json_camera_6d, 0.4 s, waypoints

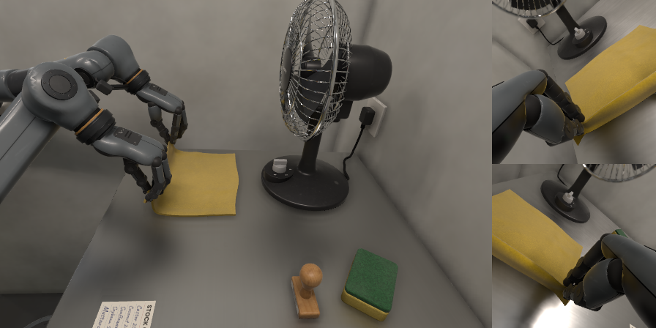R -181 43 542, 0 83 55, 100 -2 4, 0, tips 16 37 124, 24 51 125, 6 51 125, -13 48 121. L -189 -68 710, -1 84 55, -100 3 -5, 0, tips 16 -38 124, 24 -51 125, 6 -52 125, -13 -48 121. Camera 403, 6 -84 -55
{"right": {"position": [-0.181, 0.043, 0.542], "rotation": [-0.048, -0.554, 0.831, 0.999, -0.023, 0.042], "gripper": 0.000, "thumb": [0.016, 0.037, 0.124], "index": [0.024, 0.051, 0.125], "middle": [0.006, 0.051, 0.125], "ring": [-0.013, 0.048, 0.121]}, "left": {"position": [-0.189, -0.068, 0.710], "rotation": [0.055, 0.549, -0.834, -0.998, 0.025, -0.050], "gripper": 0.000, "thumb": [0.016, -0.038, 0.124], "index": [0.024, -0.051, 0.125], "middle": [0.006, -0.052, 0.125], "ring": [-0.013, -0.048, 0.121]}}

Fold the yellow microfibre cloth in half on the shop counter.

{"right": {"position": [-0.150, 0.026, 0.533], "rotation": [-0.048, -0.558, 0.829, 0.999, -0.017, 0.046], "gripper": 0.000, "thumb": [0.022, 0.077, 0.101], "index": [0.022, 0.025, 0.112], "middle": [0.006, 0.039, 0.118], "ring": [-0.012, 0.048, 0.120]}, "left": {"position": [-0.157, -0.084, 0.701], "rotation": [0.047, 0.550, -0.834, -0.999, 0.005, -0.053], "gripper": 0.000, "thumb": [0.023, -0.078, 0.101], "index": [0.022, -0.026, 0.112], "middle": [0.006, -0.039, 0.117], "ring": [-0.013, -0.048, 0.121]}}
